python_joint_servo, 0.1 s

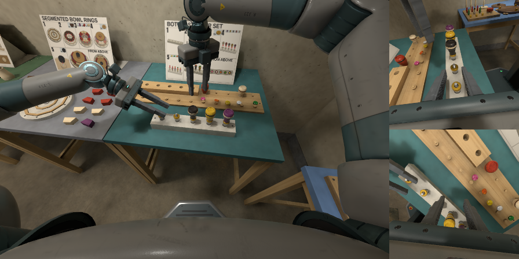R joints 106 18 -92 96 -74 92 48, 576 -16 143, -1 0 -100, 50 -87 0, 53. L joints 83 59 -88 113 -45 51 -63, 514 124 89, -11 -84 -53, -99 14 0, 42. Torso joints 582. Base. Camera 129 1 472, 59 0 -80, 0 -100 0
right.servo_j([1.856, 0.309, -1.606, 1.670, -1.292, 1.598, 0.835])
right.gripper.move(0.053)
left.servo_j([1.452, 1.038, -1.533, 1.977, -0.793, 0.888, -1.106])
left.gripper.move(0.042)
torso.move(0.582)
base.move(0.000, 0.000, 0.000)

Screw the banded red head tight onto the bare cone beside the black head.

right.servo_j([1.792, 0.307, -1.573, 1.556, -1.364, 1.637, 0.145])
left.servo_j([1.444, 1.075, -1.515, 1.947, -0.760, 0.946, -1.156])
